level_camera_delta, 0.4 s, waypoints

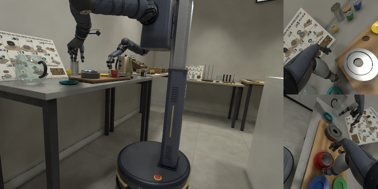R -199 34 1179, -1 100 -1, -70 -1 -72, 69, tips 15 5 125, 24 88 125, 6 88 125, -10 41 65, -21 40 59. L -398 -2 991, 0 100 0, 77 0 -64, 93, tips 15 7 125, 24 -101 126, 7 -100 125, -10 -40 66, -21 -39 60. Base. Camera 931, 1 19 98, 100 -7 0

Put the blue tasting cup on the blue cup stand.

R409501593501508500501t500499500i500501500m500502500r500499501l500500500 L500500500t500501500i500500500m500500500r500500499l501500500
